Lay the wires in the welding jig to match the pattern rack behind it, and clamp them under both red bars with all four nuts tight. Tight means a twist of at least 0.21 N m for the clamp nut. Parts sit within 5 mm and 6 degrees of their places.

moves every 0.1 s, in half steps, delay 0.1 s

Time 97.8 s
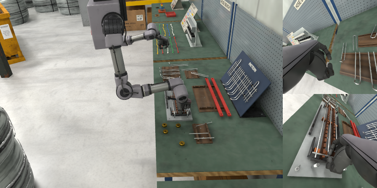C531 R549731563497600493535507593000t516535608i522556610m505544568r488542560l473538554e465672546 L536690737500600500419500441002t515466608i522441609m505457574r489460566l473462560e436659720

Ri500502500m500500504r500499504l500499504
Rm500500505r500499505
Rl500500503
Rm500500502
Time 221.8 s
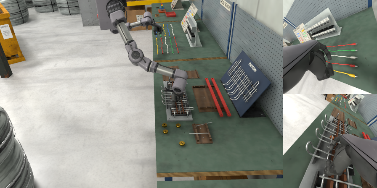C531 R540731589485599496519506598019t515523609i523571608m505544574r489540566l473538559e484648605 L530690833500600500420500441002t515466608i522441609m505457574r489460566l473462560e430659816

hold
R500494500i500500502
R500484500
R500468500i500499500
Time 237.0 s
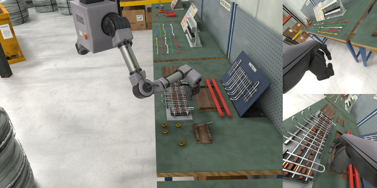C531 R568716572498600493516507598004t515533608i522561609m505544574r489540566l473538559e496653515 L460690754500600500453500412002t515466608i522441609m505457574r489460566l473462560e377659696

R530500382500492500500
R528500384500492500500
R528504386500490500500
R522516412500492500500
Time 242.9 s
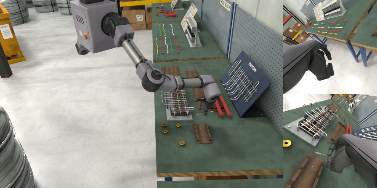C531 R578716536499600493506507600000t516538608i521552610m505544567r488542560l473539554e506637505 L460690754500600500453500412002t515466608i522441609m505457574r489460566l473462560e377659696

hold
R500500497
hold
hold
hold
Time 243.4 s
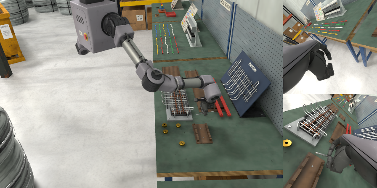C531 R579716536499600493506507600000t516538608i521552610m505544567r488542560l473539554e506637505 L460690754500600500453500412002t515466608i522441609m505457574r489460566l473462560e377659696

B500500501
B501503510
B504508527
B506513545
B508516557
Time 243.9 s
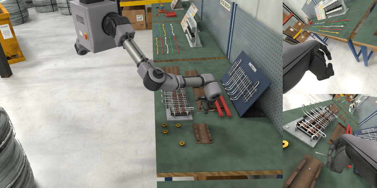C531 R582715546500600493501507600000t516538608i521552610m505544567r488542560l473539554e512637513 L452690757500600500457500410002t515466608i522441609m505457574r489460566l473462560e370659695

B508517561
B508516557
B506512543
R500500497 B504508528
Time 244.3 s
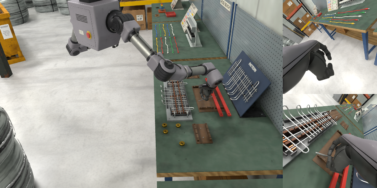C531 R588716581501600493484507599000t516538608i521552610m505544567r488542560l473539554e525637536 L425689768500600500473500404002t515466608i522441609m505457574r489460566l473462560e356659692

hold
hold
hold
hold
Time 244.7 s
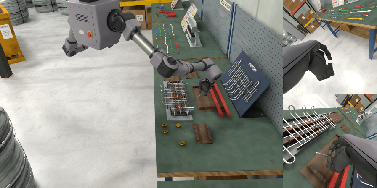C531 R589716587501600493481507598000t516538608i521552610m505544567r488542560l473539554e526637538 L420690768500600500476500403002t515466608i522441609m505457574r489460566l473462560e354659691

hold
hold
hold
R491500519500504500500
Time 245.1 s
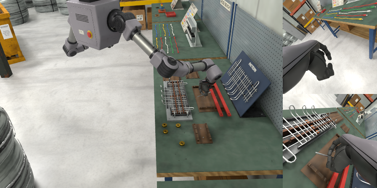C531 R589716587501600493481507598000t516538608i521552610m505544567r488542560l473539554e526637538 L420690768500600500476500403002t515466608i522441609m505457574r489460566l473462560e354659691

R480500540500508500500
R469500561500512500500
R462500576500516500500
R451500594500520500500
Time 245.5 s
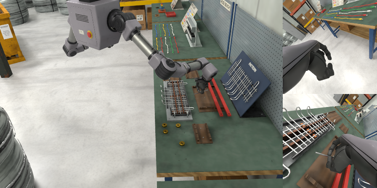C531 R583716599500600493490507599000t516538608i521552610m505544567r488542560l473539554e522642539 L420690768500600500476500403002t515466608i522441609m505457574r489460566l473462560e354659691

R447500604501522499500
R446500610501522499500
R445500611500524500500
R448498608500522500500
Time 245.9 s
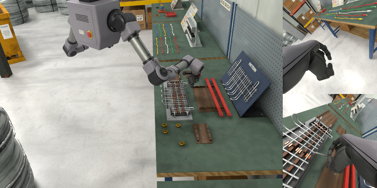C531 R571716622499600493507507600000t515538608i521552610m505544567r488542560l473539554e511657549 L420690769500600500476500403002t515466608i522441609m505457574r489460566l473462560e354660691

R446498607501522499500
R446500610501522499500t501503499i499496497
R445500611500522500500t501502499
R446500607499522499500t501503499
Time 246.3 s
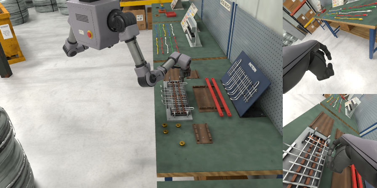C531 R559716645498600494523506597000t516538608i521552610m505544567r488542560l473539554e495671573 L420690769500600500476500403002t515466608i522441609m505457574r489460566l473462560e354660691

R449504601499522499500m500500499r500500499
R459524579500516500500t501504499i500495497l500500499
R476542547500510500500t501503499i500496497m500500498r500500498
R489552518m500500499r500500499
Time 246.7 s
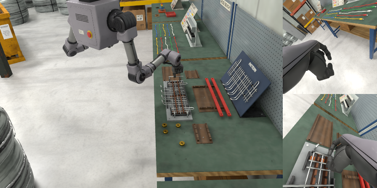C531 R551720661497600494535507593000t516538608i521552610m505544566r488542559l473539553e481673593 L420690769500600500476500403002t515466608i522441609m505457574r489460566l473462560e354659691

R497548506
R500530500t501504499i500495497
Rt501502499i500496497
Ri500497498m500500501r500500501l500500501
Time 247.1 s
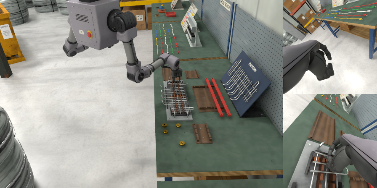C531 R550727662497600494535507593000t516538609i521552610m505544566r488542558l473539553e481673594 L420690769500600500476500403002t515466608i522441609m505457574r489460566l473462560e354659691

hold
Rm500500502r500500502
R501504501499496499500
R503510500499492499500
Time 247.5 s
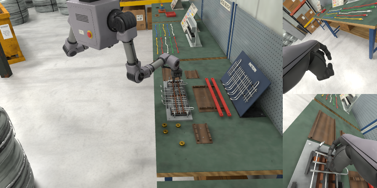C531 R550727662498600493534507594000t516538608i521552610m505544568r488542560l473539554e481673594 L420690768500600500476500403002t515466608i522441609m505457574r489460566l473462560e354659691

R501512501500492500500
R501512499
R500510500
R500510500
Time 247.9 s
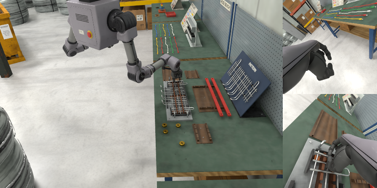C531 R551730662498600493531507595000t516538608i521552610m505544568r488542560l473539554e482673594 L420690769500600500476500403002t515466608i522441609m505457574r489460566l473462560e354659691

R500508500500498500500
Rt500502499
Rt500501500i500499499
Rt500499500i500499500
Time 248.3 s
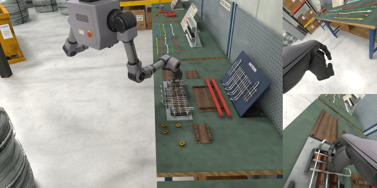C531 R551731662498600493530507595000t516538608i521552610m505544568r488542560l473539554e482673594 L420690769500600500476500403002t515466608i522441609m505457574r489460566l473462560e354659691

Ri500501500
Rt500498500
Rt500498500i500502500
Rt500497500i500502500
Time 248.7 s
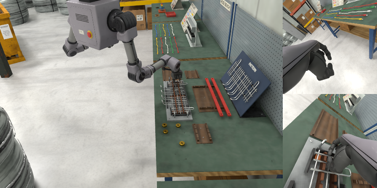C531 R551731662498600493530507595000t516537608i521554610m505544568r488542560l473539554e482673594 L420690769500600500476500403002t515466608i522441609m505457574r489460566l473462560e354659691

Ri500503500
Rt500499500i500504500m500500502r500499502l500499502
Rm500500504r500499504l500499503
Rm500500505r500499504l500499504
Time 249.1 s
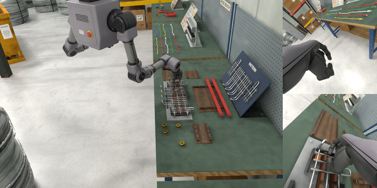C531 R551731662498600493530507595001t516535608i522558610m505544570r489541562l473538556e482673594 L420690769500600500476500403002t515466608i522441609m505457574r489460566l473462560e354659691

Rm500500504r500499503l500500503
Rl500500502
Rr500500501
Rt499500500m500500501r500500501l500500501
hold
R499494501
R500484500
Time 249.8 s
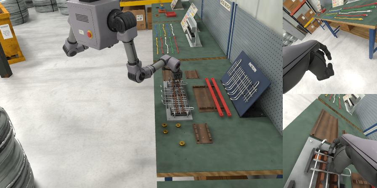C531 R551731662498600493530507595001t515535608i522558610m505544574r489540566l473538559e482673594 L420690769500600500476500403002t515466608i522441609m505457574r489460566l473462560e354659691

R500466500
R500452500
R500444500
R500442500
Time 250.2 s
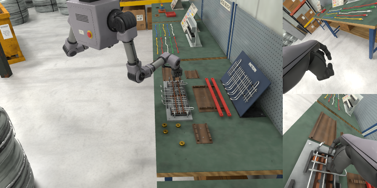C531 R550723662498600493530507595001t515535608i522558610m505544574r489540566l473538559e482673594 L420690769500600500476500403002t515466608i522441609m505457574r489460566l473462560e354659691

R500458500
hold
R500498500
hold
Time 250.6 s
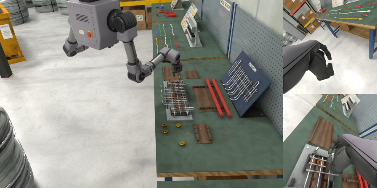C531 R550716662498600493530507595001t515535608i522558610m505544574r489540566l473538559e482673594 L420690769500600500476500403002t515466608i522441609m505457574r489460566l473462560e354659691

hold
B501500496
B502499488
B504498477
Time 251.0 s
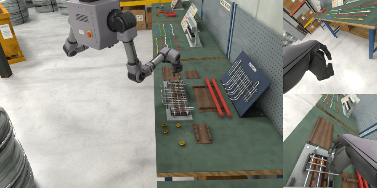C531 R551716660498600493532507595001t515535608i522558610m505544574r489540566l473538559e482673593 L423690769500600500475500403002t515466608i522441609m505457574r489460566l473462560e356659692

B506497466
B508496455
B510495446
B512494438
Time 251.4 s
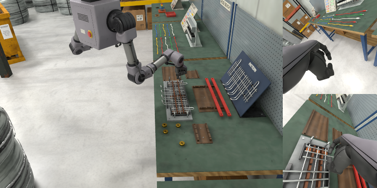C531 R559716646497600494543507590001t515535608i522558610m505544574r489540566l473538559e482673588 L445690769500600500463500407002t515466608i522441609m505457574r489460566l473462560e369659702

B513493431
B513492426
B513492424
B514492421
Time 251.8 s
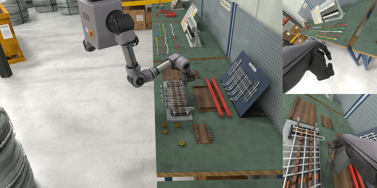C531 R569715618496600495561507579001t515535608i522558610m505544574r489540566l473538559e481673578 L483690763500600500444500417002t515466608i522441609m505457574r489460566l473462560e395660713

B515492419
B515493421
B514493422
B513493426
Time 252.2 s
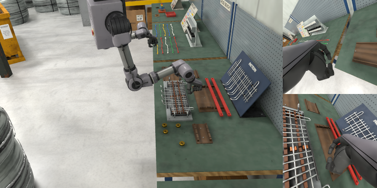C531 R572716586495600496578507562001t515535608i522558610m505544574r489540566l473538559e477673568 L524690747500600500426500433002t515466608i522441609m505457574r489460566l473462560e426660720

B512493434
B511494440
B509495450
B507496458
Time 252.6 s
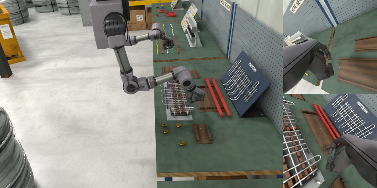C531 R569715562494600497588507547001t515535608i522558610m505544574r489540566l473538559e473673561 L550690729500600500415500447002t515466608i522441609m505457574r489460566l473462560e449660720

B506497467
B504499479
hold
hold
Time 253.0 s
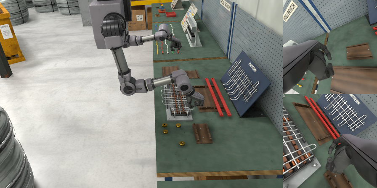C531 R567715553494600497591507541001t515535608i522558610m505544574r489540566l473538559e471673559 L560690721500600500412500453002t515466608i522441609m505457574r489460566l473462560e458660719

hold
hold
hold
Lt500501501i500499502
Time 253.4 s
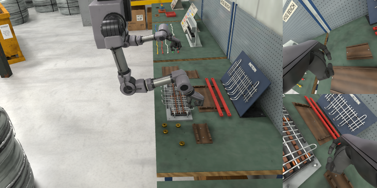C531 R567716553494600497591507541001t515535608i522558610m505544574r489540566l473538559e471673559 L559690721500600500412500453002t515466608i522441610m505457574r489460566l473462560e458659719

Lt500506507i501491509m500499508
Lt499521515i502475516m500492528
Lt500532515i503465514m500465546
Lt500537508i503464505m500443541
Lt501527501m500452523
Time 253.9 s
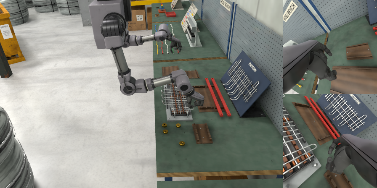C531 R567716553494600497591507541001t515535608i522558610m505544574r489540566l473538559e471673559 L559690721500600500412500453065t515497625i525405626m505427620r489460566l473462560e458659719

Li501489498m500470504
Lt500506499m500486500
hold
hold
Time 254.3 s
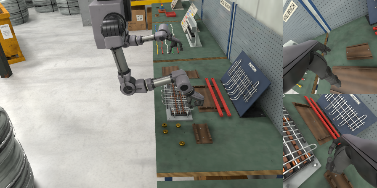C531 R567716553494600497591507541001t515535608i522558610m505544574r489540566l473538559e471673559 L559690721500600500412500453096t515512623i526394624m505395625r489460566l473462560e458659719

Rt500499502i500502502m500500501
Rt500491509i501512511m500501513
Rt500476516i502530517m500515536
Rt500464514i504541511m500547547
Rt500464506i503530503m500559536
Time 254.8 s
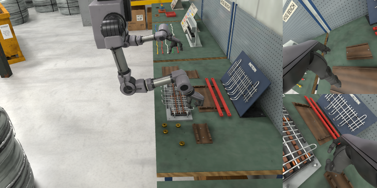C531 R567716553494600497591507541030t515520621i523580626m505549600r489540566l473538559e471673559 L559690721500600500412500453096t515512623i526394624m505394626r489460566l473462560e458659719

Rt500475500m500543515
Ri501507499m500524502
hold
hold
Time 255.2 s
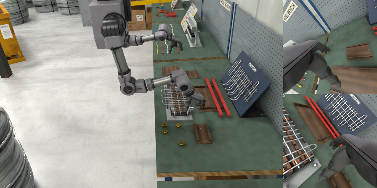C531 R567716553494600497591507541096t515489623i526604625m505603626r489540566l473538559e471673559 L559690721500600500412500453096t515512623i526394624m505394626r489460566l473462560e458659719

R501500499i500499501 L501502499t500496501
R511500498501504499500t500503501i499493501m500496499 L513506488500504500500t500492501i500504501m500504500
R523500495503508500500t500506501i499489501m500493499 L529514476497508500500t500490501i499507501m500507500
R534500493503510500500t500510501i499490500m500490500 L547522459496512498500t500489501i499509501m500510500
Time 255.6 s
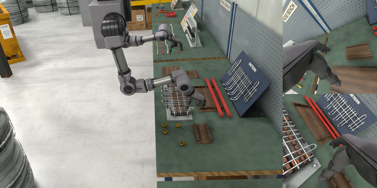C531 R568716553494600498592506539096t515489624i525599626m505604625r489540566l473538559e473673559 L561691720500600500411500455095t515506624i526397625m505396625r489460566l473462560e461663714

R544498492504512499500t500511500m500490500 L560528450496516498500t500489500i499510500m500511500
R553500489506516497500t500511500i500495499m500489500 L572534436496520498500t500489500i499510500m500511500
R563498488506520497500t500510500i499493500m500489500 L580538431496522498500t500490500i499510500m500511500
R570500487506522497500t500511500i499490500m500489500 L583538428494524497500t500490500i499510500m500511500
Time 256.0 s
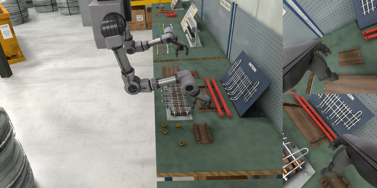C531 R578716551495600502595505530073t515503624i524590625m505591625r489540566l473538559e481671558 L575697708500600496406499467068t515493625i524410626m505409625r489460566l473462560e475670696

R575500487509524497500t500511500i499489500m500489500 L585540427493524498500t500489500i499511500m500511500
R575498487509524497500t500511500i499489500m500489500 L582538430493522498500t500490500i499511500m500511500
R574498486507524496500t500510500i499489500m500489500 L580540431494522497500t500491500i499511500m500511500
R573500487507524496500t500510500i499489500m500489500 L582540430494522497500t500492500i499511500m500511500
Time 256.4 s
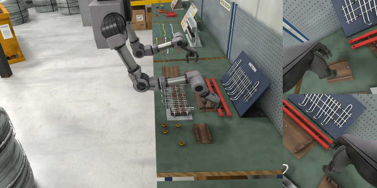C531 R594716549496600509599502513047t515516624i523577626m505577625r489540566l473538559e495666557 L593706693500600491401498483043t515481625i523423626m505423626r489460566l473462560e491669681

R566500488506522497500t500508500i499494500m500495500 L583540428494522497500t500498499i500502499m500502499
R551502491504516499500t500503500i500496500m500496500 L576536438494520497500t500501500i500501500m500501500
R540508493503512497500t500503500 L564534446496518498500t500499500i500502500m500502500
R521516497t500502499i500497499m500497499r500500499l500500499 L539534466496512498500t500498500i500503500m500503500
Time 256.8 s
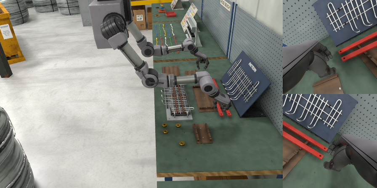C531 R607716547499599513600501499030t515524624i522569626m505569625r489540566l473538559e506660556 L610714678499599487400499500034t515477624i523428625m505428625r489460566l473462560e508661673

R507522499t500501500i500499500m500499500r500501500l500499500 L519536485t500492499i500505499m500504499r500500498l500500498
R499516501500502500500t500501500r500500501l500500501 L503526500t500498500i500501500m500502500r500500501l500500501
Ri500501500r500500501l500500501 L499510501t500497500i500502500m500502500r500500501l500500499
R500500500 Lt500502500i500499500m500500501l500500501
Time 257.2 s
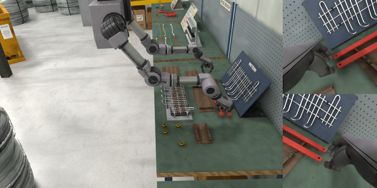C531 R609719547500599514600500496027t515525624i522567626m505568625r489540566l473537560e507659557 L614719675499599486400500504025t515472624i522432625m505432625r489460565l473463559e511659672

hold
Lt500502500i500499500m500499500
hold
hold
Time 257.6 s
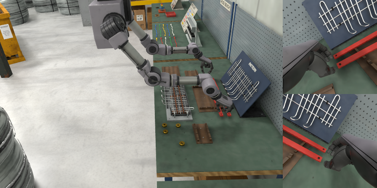C531 R609719547500599514600500496027t515526624i522568625m505568625r489540566l473538560e507659557 L614719675499599486400500503027t515474624i522432625m505432625r489460566l473462560e511659672

L500500503
hold
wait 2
R501512516 L499512484
R502526531 L500524467
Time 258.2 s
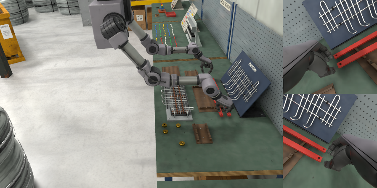C531 R609719547500599514600500496027t515526624i522568625m505568625r489540566l473538560e507659557 L614719675500599486400500503027t515474624i522432625m505432625r489460566l473462560e511659672

R501534537 L499534463
R502538531 L500538467
R502532517 L499532482
R501524507 L500522494
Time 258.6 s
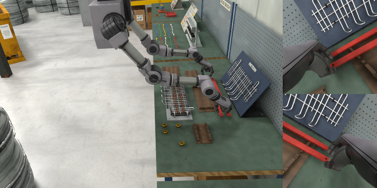C531 R609727554500599514600501496027t515526624i522568625m505568625r489540566l473538560e509658561 L614727668499599486400500503027t515474624i522432625m505432625r489460566l473462560e513658667

R501516501 L500516500
R500512500 L500514500
R500506497
R499504499
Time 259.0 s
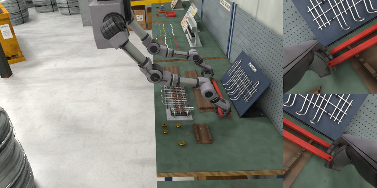C531 R610730554500599514600500496027t515526624i522568625m505567625r489540566l473538560e510657561 L614730668500599486400500503027t515474624i522432625m505433625r489460566l473462560e514657667

L497504500
Rm500502500
Rt500502500i500499500m500499500 Lt500499500i500501500m500500501
Rt500505500i500496500m500496500 Lt500496500i500504500m500504500
hold
Rt500505500i500496500m500496500 Lt500496500i500504500m500505500
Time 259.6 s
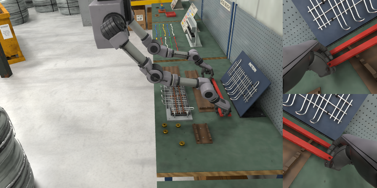C531 R610731554500599514600500496020t515530624i522565625m505564625r489540566l473538560e510657561 L614730668500599486400501503021t515471624i522435625m505436625r489460566l473462560e514657667

Rt500504500i500496500m500501500 Lt500496500i500504500m500504500
Rt500499500i500496500 Li500504500m500499500
Rt500501500i500500499m500499500 Lt500501500i500504500
Rt500507498i500498499m500496499r500500499l500500499 Lt500497499i500501499m500502499
Rt501513496i500496498m500494498r500500497l500500497 Lt501491498i500503499m500506499r500500498l500500498
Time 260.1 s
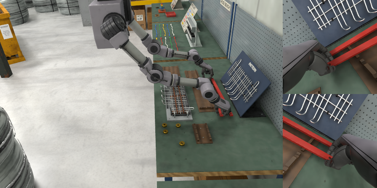C531 R610730554500599514600500496019t515530625i522563625m505564625r489540566l473538560e510657561 L614730668500599486400501503018t515471625i522438626m505436625r489460566l473462560e514657667

Rt501515495i499493498m500493497 Lt501485496i500505498m500508498r500500497
Rr500500497 Li500506498l500500497
Rr500500497l500500498 Lt501486496i499507498r500500497
Rr500500497l500500498 Lr500500497l500500498
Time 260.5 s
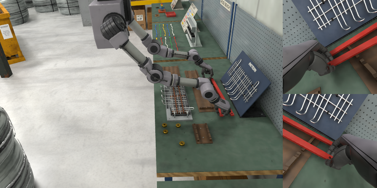C531 R610731554500599514600500496016t515532624i522563625m505563625r489540563l473538557e510657561 L614730668500599486400501503015t515469624i522438625m505438625r489460564l473462557e514657667

Rr500500497l500500498 Ll500500498
Rr500500497l500500498 Lr500500497l500500498
R500498500
R500490500r500501497l500501498 L497496500r500499497l500499498
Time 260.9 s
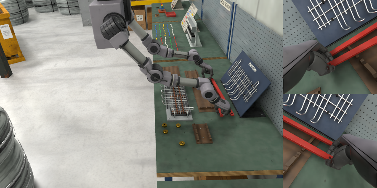C531 R610731554500599514600500496016t515532624i522563625m505563625r489540559l473538555e510657561 L614730668500599486400501503015t515469624i522438625m505438625r489460560l473462555e514657667

R500482500 L497486500
R500468500 L500470500
R500454500t502513496r500501499l500501498 L500454500500502500500t502486496r500499498l500499498
R492442500 L493442501
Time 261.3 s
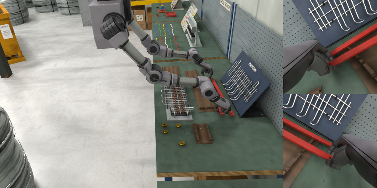C531 R610725554500599514600500496016t515533624i522563625m505563625r488541557l473538553e508659561 L614726668500599486400500503015t515469624i522438625m505438625r488459558l473461553e511659667

R477436502 L477436502
R445456502 L445454502
R415480502 L415478502
R394496503 L394496503
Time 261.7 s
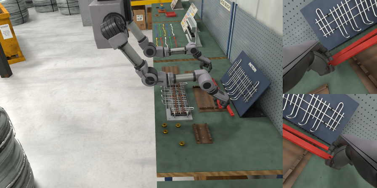C531 R602714555501599513600500496016t515532624i522563625m505563625r488542556l472539551e495666563 L606714668500599486400501504015t515468624i522438625m505438625r488458556l472461551e499666667

R391500503 L389500504
R394502503 L392502504
R389502504 L389502504
R387502504 L387502504
